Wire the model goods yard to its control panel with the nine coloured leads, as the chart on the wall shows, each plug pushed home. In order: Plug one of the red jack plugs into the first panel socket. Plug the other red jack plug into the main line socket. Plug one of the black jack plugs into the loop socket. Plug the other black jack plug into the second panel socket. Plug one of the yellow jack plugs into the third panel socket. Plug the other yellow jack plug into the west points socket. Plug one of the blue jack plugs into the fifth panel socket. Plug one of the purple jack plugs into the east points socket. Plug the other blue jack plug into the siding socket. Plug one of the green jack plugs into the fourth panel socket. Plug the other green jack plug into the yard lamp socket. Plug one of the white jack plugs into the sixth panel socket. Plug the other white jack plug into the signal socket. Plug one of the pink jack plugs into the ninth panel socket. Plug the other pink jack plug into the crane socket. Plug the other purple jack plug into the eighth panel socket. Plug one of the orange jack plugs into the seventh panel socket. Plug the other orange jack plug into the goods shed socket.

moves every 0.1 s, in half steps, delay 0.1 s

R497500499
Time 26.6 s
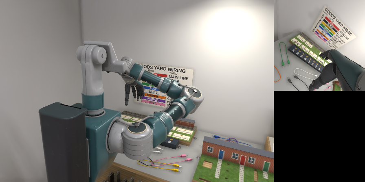C517 R492593510500600500541500591096t515488623i521606624m504606625r487607622l472604602e555574464

Rm500498500
Ri498500500m500481499r500489501l500498501
Ri496500500m500456485r500458494l502476507
Ri495500500m502445462r502437467l506446496
Rm502459456r503449447l507439468
Ri498500500m502483469r502477457l505462455
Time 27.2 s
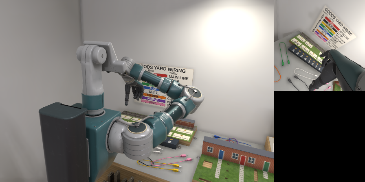C517 R492593510500600500541500591076t515488623i517605624m505552599r488550602l476562606e555575464

Rl501489465
Rm500499494r500500496l500500486
Rm500500496r500500498l501500497
R497494499r500500498l501500498
R497482499r500500498e500484500
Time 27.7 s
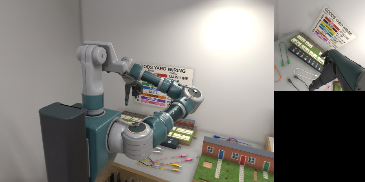C517 R492593510500600500541500591072t515488623i515605624m506544575r490539570l479538563e555575464

R495466498r500500498l500500498e500468500
R495454498r500500498e500458500
R497448499l500500499e499454498
R497454499r500501499l500501499e501458497
R497462499r500501499e502464499
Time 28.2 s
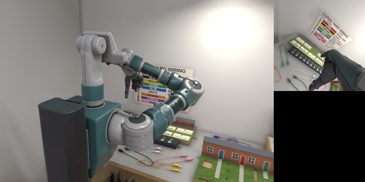C517 R492582510500600500541500591072t515488623i515605624m506544575r490539567l479538560e555566464

R497462499e502462499
R497458499e502460499
R497456499e502460499
R496458500e502460499
R496468500e502466499
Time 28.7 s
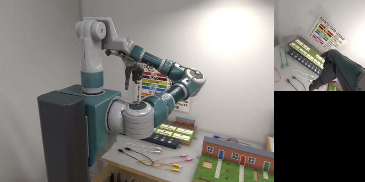C517 R492571510500600500541500591072t515488623i515605624m506544575r490540566l479539560e555555464

R497484499e504480499
hold
hold
hold
hold
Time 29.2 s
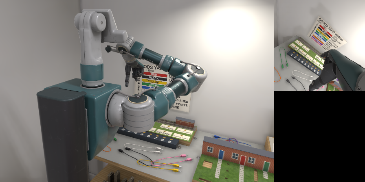C517 R492568510500600500541500591072t515488623i515605624m506544575r490540566l479539560e556550464

hold
B500500506
B500500519
R496498500 B500500537
B500500552
B500500563
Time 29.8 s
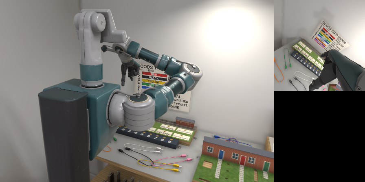C517 R484568512500600500534500594072t515488623i515605624m506544575r490540566l479539560e552550469

B500500567
B500500567
B500500562
B500500552
B500500537
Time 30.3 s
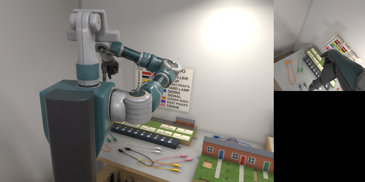C517 R458568516500600500510500599072t515488623i515605624m506544575r490540566l479539560e534550490

B500500520
hold
hold
hold
hold
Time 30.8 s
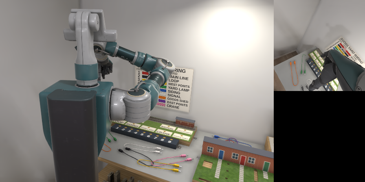C517 R452568516500600500505500600072t515488623i515605624m506544575r490540566l479539560e528550496

hold
hold
R496502495499500503500
R490506491495500509500
R484510487491498514500e507508497
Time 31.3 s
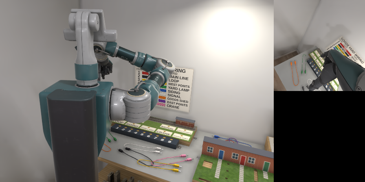C517 R452569516498600499505501600072t515488623i515605624m506544575r490540566l479539560e528550496

R476514484486498518500e512512497
R472516477482500524500e512516497
R465516471476500531500e518526497
R462514463470502538500e522532496
R459510456466504544500e523534493
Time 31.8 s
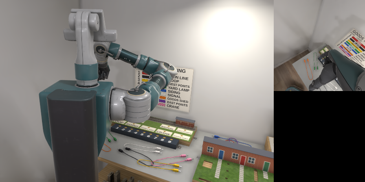C517 R444573509476595482502519598072t515488623i515606624m506544575r490540566l479539560e530554495

R455504451458506547500e525538492
R454494447451508549500e524538490
R454480443442512555500e530544488
R458466443435516558500e532546483
R464450447426518557500e531546481
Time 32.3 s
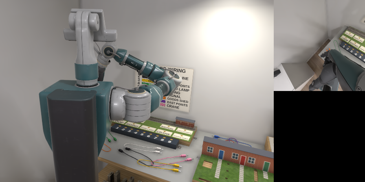C517 R431569495436558450492559580072t515488623i515606624m506544575r490540566l479539560e536563493

R474434455419522557500e534552478
R483420468411524557500e533550474
R496410484402524558500e536556471
R510404505395524556500e534552467
R526406528388524555500e535554463
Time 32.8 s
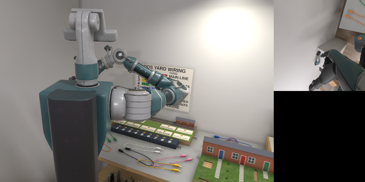C517 R426546487415474454462590520072t515488623i515606624m506544575r490540566l479539560e545575488

R540410553381522553500e534550461
R555426575377520553500e533552457
R570446595375518554500e532548455
R579472609373516554500e531546453
R586504615373514554500
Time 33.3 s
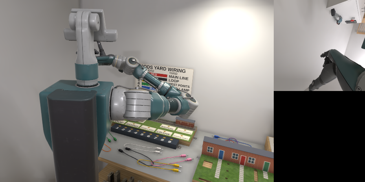C517 R441525509440428534423540449072t515488623i515606624m506544575r490540566l479539560e554587477

R592534614373514554500
R594564609374516556500
R592590597377516555500
R587612580382518555500
R583630558384522554500
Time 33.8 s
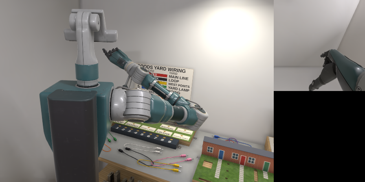C517 R468542540473490596423443472072t515488623i515606624m506544575r490540566l479539560e562595464

R578642534389524550500
R571646511394526548500
R567644491401530543500e520508451
R566636472410534533500e518502454
R567622458420536525500e520498453
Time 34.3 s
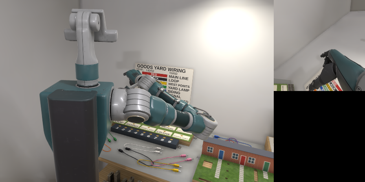C517 R488583544480568570459429557072t515488623i515606624m506544575r490540566l479539560e568599451

R572608448429536517500e521494451
R576592442438534507500e521488451
R577574440447532497500e522484453
R573558439456528492500e518482459
R565544442464524491500e515482462
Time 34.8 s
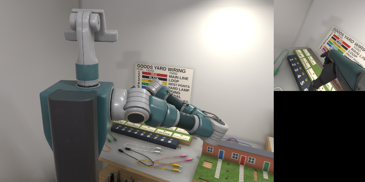C517 R509610528488596527490472596072t515488623i515606624m506544575r490540566l479539560e574597438

R555532448470520490500e513484467
R545522456477516490500e509484475
R537516462481512490500e507484480
R527512470484508491500e509486484
R516508476487506494500e506490489
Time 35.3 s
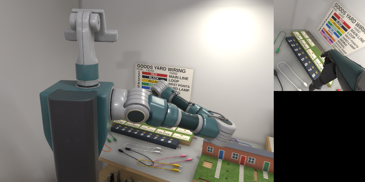C517 R523618515498600504505496600072t515488623i515606624m506544575r490540566l479539560e577593430

R509502486e503494490
R502500493e502496493
R499500498499500498500e501496497
hold
R496498500
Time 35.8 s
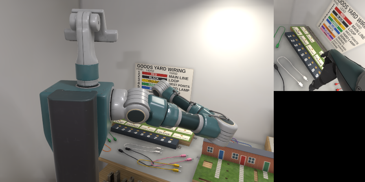C517 R525619513500600500507500600072t515488623i515606624m506544575r490540566l479539560e577592428

Rt500501500i500499500
R504490499t500507502i500493502
R513476499500498500500t500512501i500489501
R527456502500496500500t500515501i500485501
R541440505500494500500t500511500i500488500
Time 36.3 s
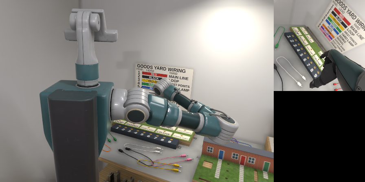C517 R527616513500600500506500600058t515497625i516596626m506544575r490540566l479539560e578590428

R558442505500492500500t500510500i500488500
R569452507500492500500t500511500i500488500e517428455
R580466507500492500500t500512500i500488500e505482464
R590482510500492500500t500510500i500488500e495538476
R597496511500492500500t500509500i500488500e492552484
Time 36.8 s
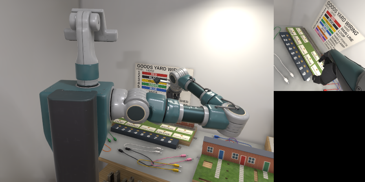C517 R546603515500600500499500600030t515515625i516576626m506544575r490540566l479539560e582577420

R601498512500492500500t500509500i500495500
R601500510500492500500t500506500i500498500
R600500508501492497500t501511498i501487497m500500498r500500499l500500499
R593512506501492497500t500502500i499497500m500500499r500500499l501500500
R584528506499492498500t500507498i500494498
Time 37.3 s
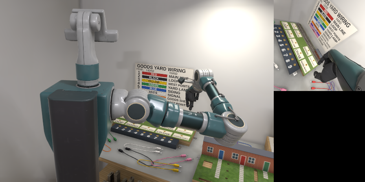C517 R574604518500600500491500600010t516528624i516562624m506544574r490540566l479539559e580585418

R569552505500490500500t499499500i499505501m500500501r500500501
R556572506502490499500
R547586505501492497500
R542592503499492498500
R539592500500492500500
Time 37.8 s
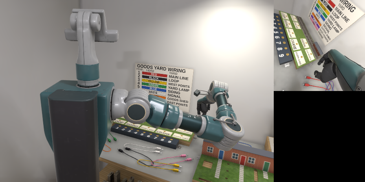C517 R591622520500600500482500598012t515528624i515565625m506544574r490540567l479539560e579590419

R539590500502492499500
R536586499501494497500
R530578501499494498500
R520560501r500500499
R509538501502498499500
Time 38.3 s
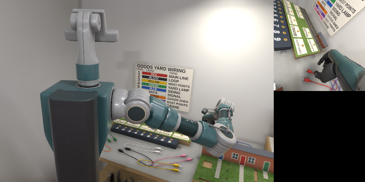C517 R601645521499600499476500597012t515528624i515566625m506544574r490540567l479539560e575600424

R503518497
R499506496
R499500496499500498500
hold
hold
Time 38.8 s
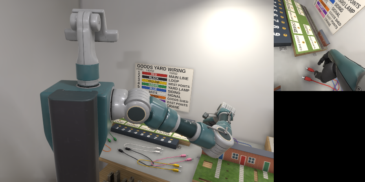C517 R602649521500600500475500597012t515528624i515566625m506544574r490540566l479539560e573602426

hold
hold
R497496497
R494494496
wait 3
R497510499500496500500
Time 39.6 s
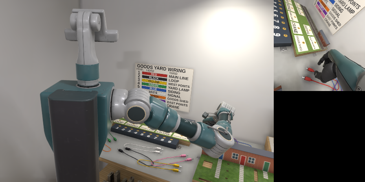C517 R602648521500600500475500597012t515528624i515566625m506544574r490540566l479539560e574602425

R497524499500492500500
R495542498500486500500
R495552498500482500500
R495548498500486500500
R496536500502492499500
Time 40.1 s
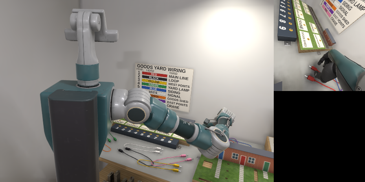C517 R601658521500600499465500594012t515528624i515566625m506544574r490540566l479539560e571605429

R497522499502496499500
R497512497
hold
hold
hold
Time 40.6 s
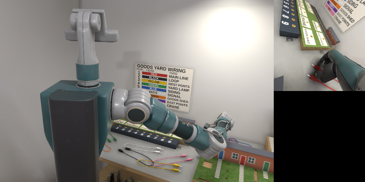C517 R601663521500600500462500593012t515528624i515566625m506544574r490540566l479539560e570608431

Rt500504500i500496500
R497500499
Ri500495500
Rt500503500i500495500
Ri501495500
Rt500503500i501495500
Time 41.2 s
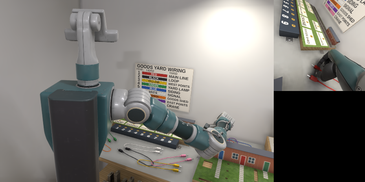C517 R601663521500600500462500593005t515532624i516560626m506544574r490540566l479539560e570608431

Rt500503500i501495500
Rt500499500i500498499
Rt501507498i501491497m500500499r500500499l500500499
Rt502516494i503484493m500500497r500500497l500500497
Rt502521492i503481491
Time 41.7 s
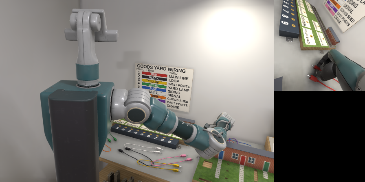C517 R601663521500600500462500593002t515533624i516556625m506544574r490540566l479539559e570608431

Rm500500497r500500497l501500497
Rt502520493i503481492m500500497r500500497l501500498
Rm500500497l501500498
Rm500500497r500500497l500500498
Rt507518493i493482491m500500497l500500498
